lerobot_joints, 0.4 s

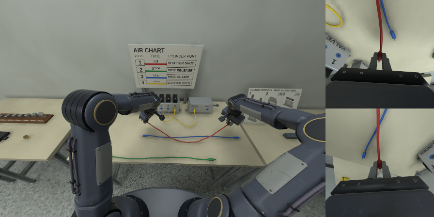R joints 31 28 24 89 -55 58 71, 521 -424 109, 18 -29 -94, 84 54 0, 13. L joints -33 40 -16 90 -34 58 93, 528 127 108, 19 28 -94, -82 57 1, 13. Torso joints 505. Base. Camera 56 1 665, 73 2 -68, 3 -100 0
{"right_j1.pos": 31.2, "right_j2.pos": 27.9, "right_j3.pos": 24.0, "right_j4.pos": 88.8, "right_j5.pos": -54.7, "right_j6.pos": 57.9, "right_j7.pos": 71.5, "right_grip.pos": 12, "left_j1.pos": -32.7, "left_j2.pos": 40.0, "left_j3.pos": -15.9, "left_j4.pos": 89.6, "left_j5.pos": -33.5, "left_j6.pos": 58.2, "left_j7.pos": 93.2, "left_grip.pos": 12, "t1.pos": 505.4, "forward.pos": 0.0, "left.pos": 0.0, "turn_left.pos": 0.0}

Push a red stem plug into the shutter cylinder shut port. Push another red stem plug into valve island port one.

{"right_j1.pos": 32.1, "right_j2.pos": 30.1, "right_j3.pos": 28.4, "right_j4.pos": 86.6, "right_j5.pos": -54.1, "right_j6.pos": 55.6, "right_j7.pos": 55.3, "right_grip.pos": 0, "left_j1.pos": -28.8, "left_j2.pos": 40.2, "left_j3.pos": -11.5, "left_j4.pos": 87.1, "left_j5.pos": -35.4, "left_j6.pos": 54.3, "left_j7.pos": 77.2, "left_grip.pos": 0, "t1.pos": 505.2, "forward.pos": 0.1, "left.pos": 0.0, "turn_left.pos": 0.0}
